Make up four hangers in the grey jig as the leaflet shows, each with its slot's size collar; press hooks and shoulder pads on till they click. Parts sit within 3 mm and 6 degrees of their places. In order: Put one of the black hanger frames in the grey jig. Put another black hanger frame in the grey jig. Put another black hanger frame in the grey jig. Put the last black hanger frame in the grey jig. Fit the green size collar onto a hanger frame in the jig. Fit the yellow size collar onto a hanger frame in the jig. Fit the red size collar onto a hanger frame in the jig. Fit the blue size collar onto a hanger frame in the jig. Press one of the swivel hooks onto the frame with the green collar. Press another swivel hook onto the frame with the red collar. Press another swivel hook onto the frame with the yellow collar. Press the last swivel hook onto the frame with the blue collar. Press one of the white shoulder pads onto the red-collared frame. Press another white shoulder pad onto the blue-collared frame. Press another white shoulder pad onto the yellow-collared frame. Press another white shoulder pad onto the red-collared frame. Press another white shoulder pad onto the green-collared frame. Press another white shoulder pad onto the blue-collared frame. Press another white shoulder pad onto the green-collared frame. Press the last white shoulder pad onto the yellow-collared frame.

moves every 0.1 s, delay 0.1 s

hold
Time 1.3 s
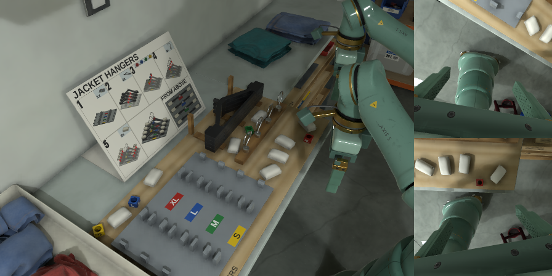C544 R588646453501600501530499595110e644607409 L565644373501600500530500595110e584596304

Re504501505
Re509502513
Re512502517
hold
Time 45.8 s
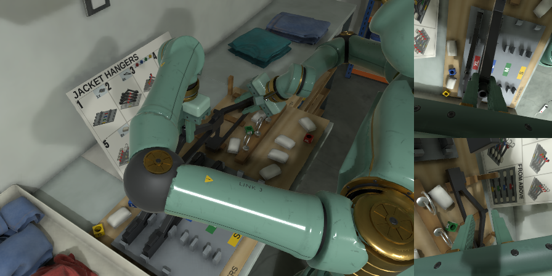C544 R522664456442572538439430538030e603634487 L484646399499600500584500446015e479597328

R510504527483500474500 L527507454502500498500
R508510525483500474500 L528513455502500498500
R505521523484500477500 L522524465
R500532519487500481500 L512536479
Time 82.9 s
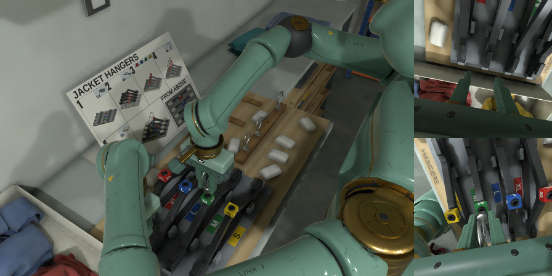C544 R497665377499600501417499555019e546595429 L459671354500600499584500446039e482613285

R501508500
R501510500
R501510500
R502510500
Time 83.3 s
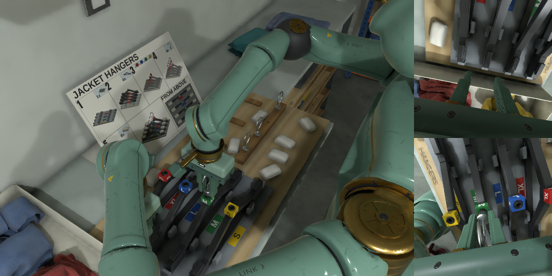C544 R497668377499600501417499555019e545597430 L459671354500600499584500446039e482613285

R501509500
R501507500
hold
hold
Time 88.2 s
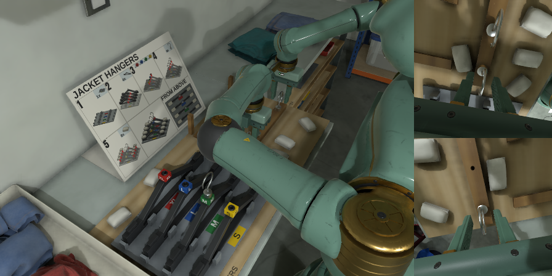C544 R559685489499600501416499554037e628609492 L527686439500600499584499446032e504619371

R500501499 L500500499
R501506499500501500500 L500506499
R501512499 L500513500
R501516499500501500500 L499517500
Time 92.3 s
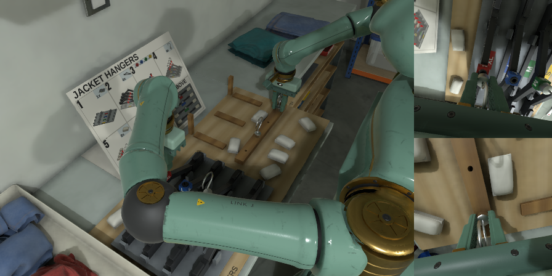C544 R560694489499600501417499555019e626612492 L469666396499600500584501446019e477609323

L500509499
L501510499
L501510500
L500510500
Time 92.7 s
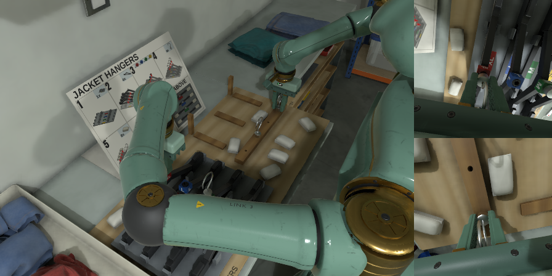C544 R560695489499600501417499555019e626612492 L469670395499600500584501446019e477611323

L500509500
L501508500
R500500500
hold
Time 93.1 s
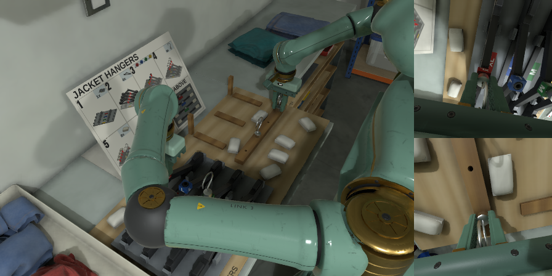C544 R560694488499600501417498555019e626612492 L469672395498600500584501446019e477613323

hold
L500500500
L500494500
L500492500
L501494499500500501500
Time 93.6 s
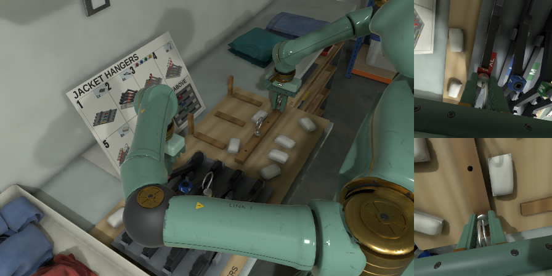C544 R559695489500600501417499555019e626612492 L469671396499600499584500446019e477612323

hold
hold
hold
hold
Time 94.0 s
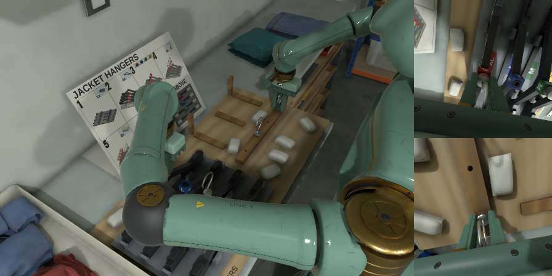C544 R560695489499600501417499555019e626612492 L469670396498600499584501446019e477611323

L500502500
L500505500
L500504499
L500501499500500500515
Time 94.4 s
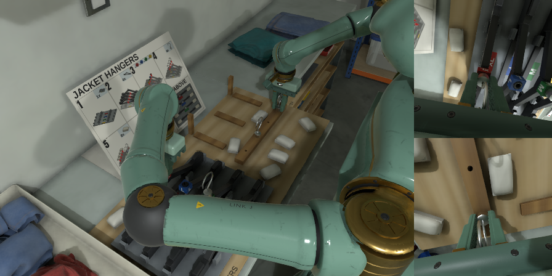C544 R560695489499600501417499555019e626612492 L469671396498600499584501447019e477612324

hold
hold
hold
R500498500 L501498500
R501490500 L501492499
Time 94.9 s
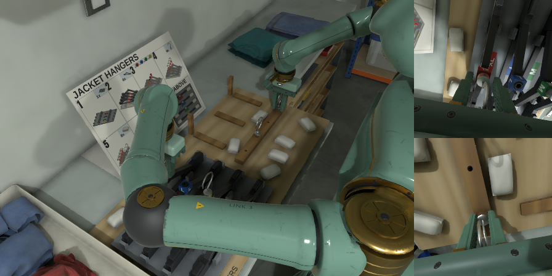C544 R559695489499600501417499555019e626612492 L469671395499600499585501447034e477612323

R501480499 L500485495
R499466492 L496478485
R494456482 L491476474
R486458465e486480500 L486479460
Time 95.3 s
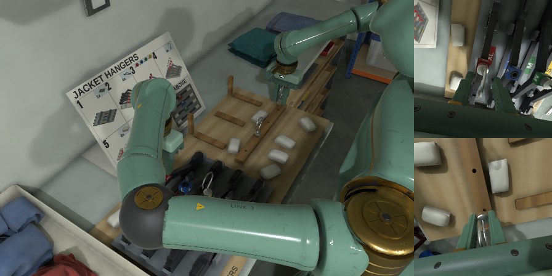C544 R559684487499600501417498555019e628609492 L468664391498600499584501447034e477609321

R479466449e472477500 L482483450
R475476441 L478487446500500499500
R474484439 L477490446
R475488438 L478495448499500499500
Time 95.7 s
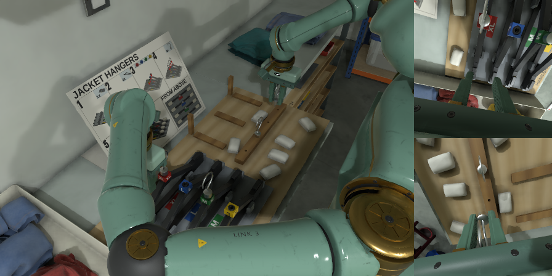C544 R550671465500600502417499555019e618601492 L459657370499600500585501447034e477606302

R475489437 L480500451499500499500
R475490437 L484506460
R475490436 L488510470
R476491436 L493511483
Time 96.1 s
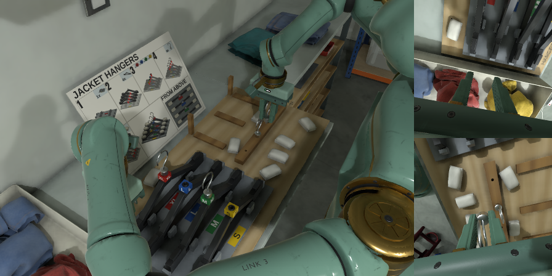C544 R541667442500600502417499555019e595594486 L452658353500600500584500446034e481607286

R476491436 L498510492
R476490437
R475490437
R474491436
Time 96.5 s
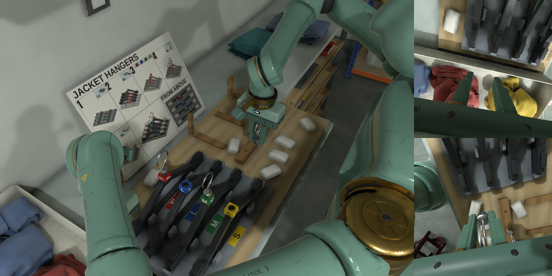C544 R529662412500600502417499555019e572588471 L450662348500600499584500446034e482610283

R474492435
R476494437
R479496442499501501500
R482499451
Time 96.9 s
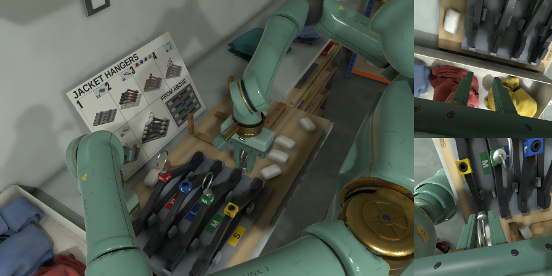C544 R518660386500600502417499555019e555585448 L450662348500600499584500446034e482609283

R484501461
R487506471
R490510478
R494512487
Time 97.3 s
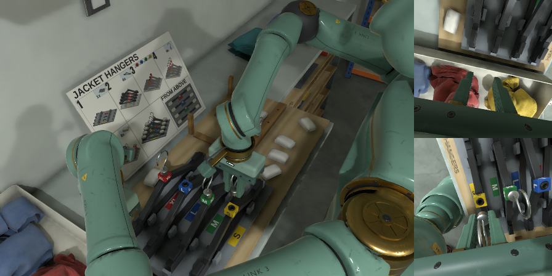C544 R512661370500600501417499556019e548588432 L450662348500600499584500446034e482609283

R498511494
R500507498
hold
hold
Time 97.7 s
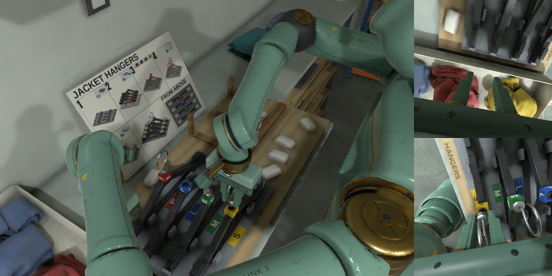C544 R511665368500600501417499556019e546591428 L450662348500600499584500446034e482610283

R501499500
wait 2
R501500501
R501504501
R501508501
R500510500
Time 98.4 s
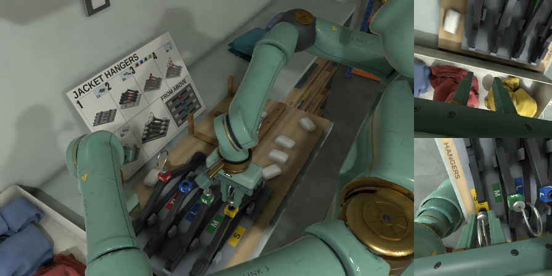C544 R511666368499600501417499556019e546591429 L450662348500600499584500447034e482609283

R500510500
R501510499
R501509499
R501507499
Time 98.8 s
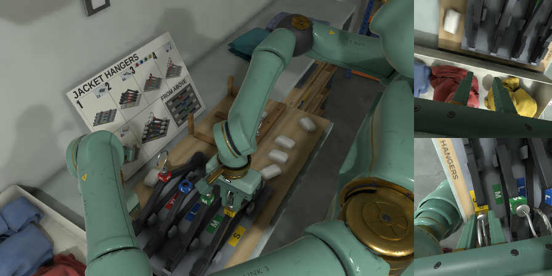C544 R511670368500600501417499556019e546594428 L450662348500600499584500446034e482609283

hold
L499501500
hold
R500505500
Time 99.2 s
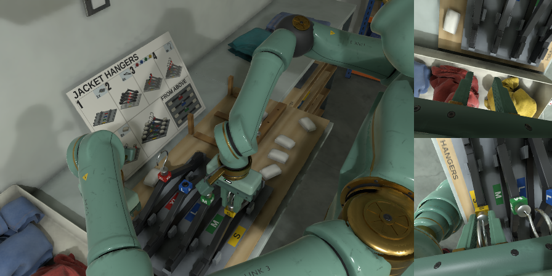C544 R511670368499600501417499556019e546594428 L451662348500600499584500446034e482610283

R500499500
R500493500
R500491500
hold
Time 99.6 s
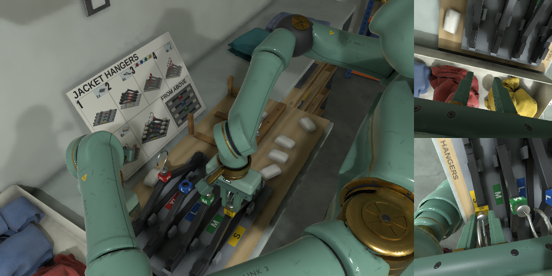C544 R511669368500600501417499556019e546594428 L450662348500600499584500447034e482610283

R501498500
hold
hold
R501503500
R501506500
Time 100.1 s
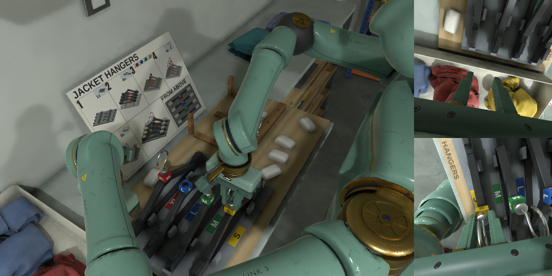C544 R511668368499600501417499556019e546593429 L450662348500600499584500447034e482610283

hold
R500501500500500500515
hold
hold
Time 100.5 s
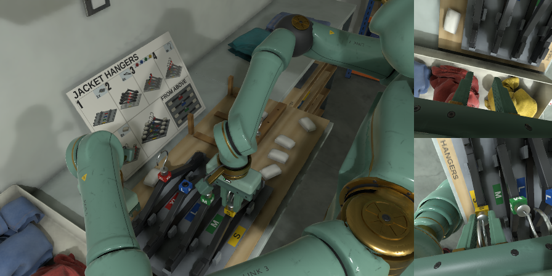C544 R511670368500600501417499556019e546594428 L450662348500600499584500447034e482610283

hold
R501498500
R502491499e502491499
R502482501
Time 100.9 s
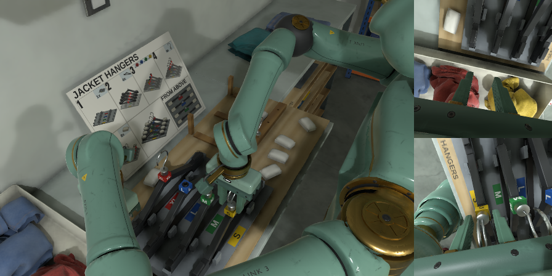C544 R511669368500600501417499556034e546594428 L450662348500600499584500447034e482610283

R504474511
R508470524
R513477541500499500500
R517489555500499500503
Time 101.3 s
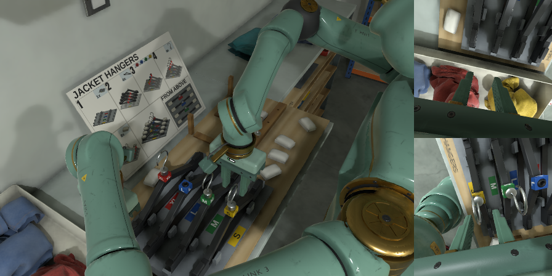C544 R513658375499600501417499556034e549587433 L450662348500600499584500446034e482610283

R518502562
R519510563
R520513562
R520513562
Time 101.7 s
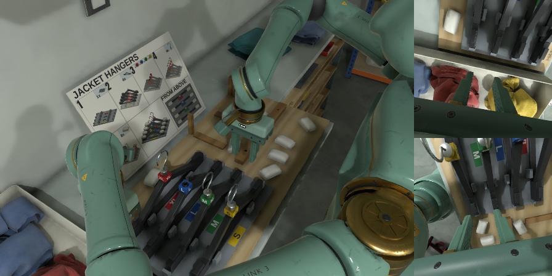C544 R521660401498600500417499555037e560586456 L450662348500600499584500446034e482610283

R521513561
R521513560501499499500
R521514561
R520517562
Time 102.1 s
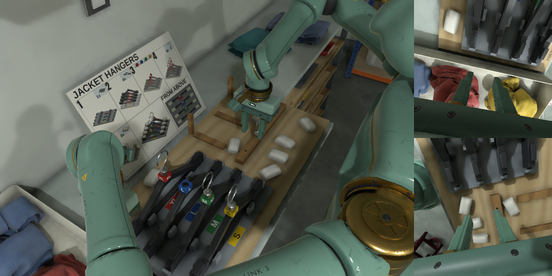C544 R529665427499600500416499554037e576591475 L450662348500600499584500446034e482610283

R519522559
R517528552
R512531538
R508531523
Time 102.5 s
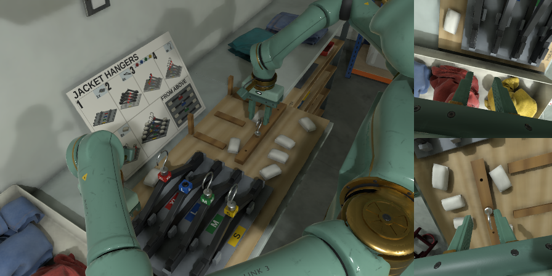C544 R536675451499600500416499554037e594600487 L450662348500600499584500446034e482610283

R504525511
R501516504
R501507501
R501502500
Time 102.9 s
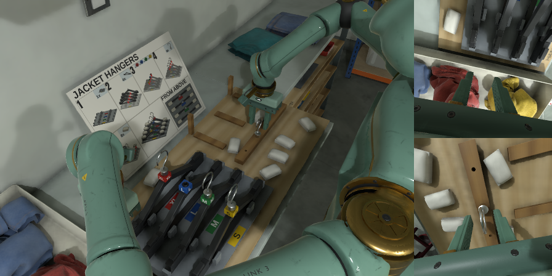C544 R538684455500600501416499554037e598607489 L450662348500600499584500447034e482610283

hold
hold
R500506500
R501512500
R501517500
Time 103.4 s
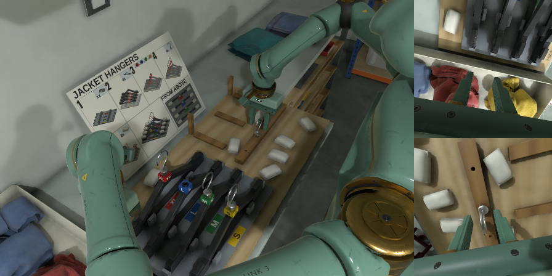C544 R538686455499600501416499554037e597608489 L450662348500600499584500446034e482610283

R501519500
R501516500
R501511500e499503500
R501505500
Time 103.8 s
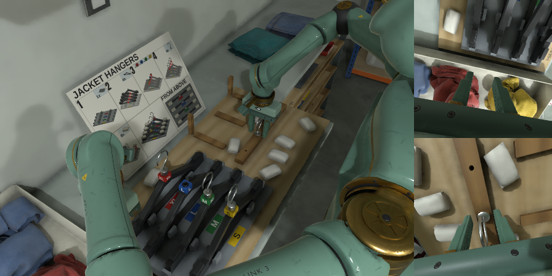C544 R538693455500600501416499554037e596612488 L450662348500600499584500446034e482610283

hold
hold
R500500500500500501463
hold
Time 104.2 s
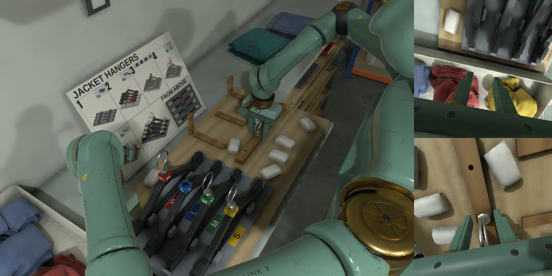C544 R538695455499600501416499554037e596612488 L450662348500600499584500446034e482610283

hold
R501499499
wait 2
R501491500
R499480499
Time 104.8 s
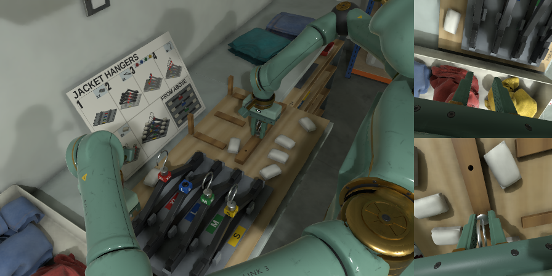C544 R538695455499600501416498554019e596612488 L450662348500600499584500447034e482610283

R493470492
R486465482
R475466468500500499500
R465470456
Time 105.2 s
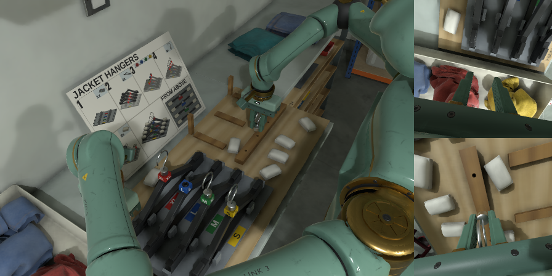C544 R535683452498600501416498554019e594606487 L450662348500600499584500446034e482610283

R460475450
R459478449500499501500
R460481450
R460483450
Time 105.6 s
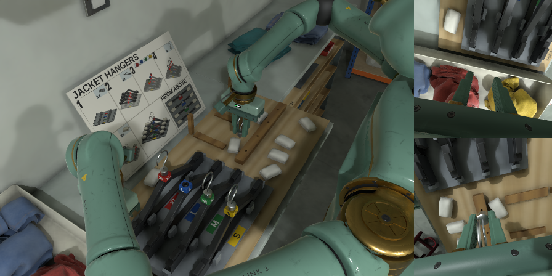C544 R519672431500600502416499554019e573598475 L450662348500600499584500447034e482610283

R460484449499499500500
R459483449
R461484451
R464487454
